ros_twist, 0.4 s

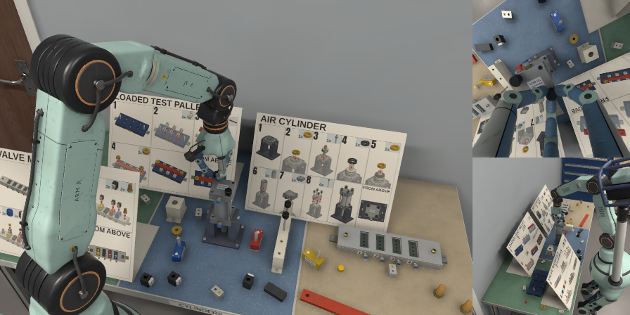R 387 -175 225, -2 1 -100, 83 56 -1, 13, tips 0 -14 146, 13 7 146, -12 7 146. Base. Camera -355 -417 979, 72 18 -67, 25 -97 0

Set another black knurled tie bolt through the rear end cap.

twist: {linear: {x: 0.000, y: 0.001, z: -0.014}, angular: {x: 0.00, y: 0.00, z: 0.00}}
gripper: {position: 0.000}
thumb: {thumb_x: 0.000, thumb_y: 0.000, thumb_z: 0.000}
index: {index_x: -0.003, index_y: 0.001, index_z: -0.001}
middle: {middle_x: -0.001, middle_y: -0.003, middle_z: 0.000}
cmd_vel: {linear: {x: 0.000, y: 0.000}, angular: {z: 0.000}}
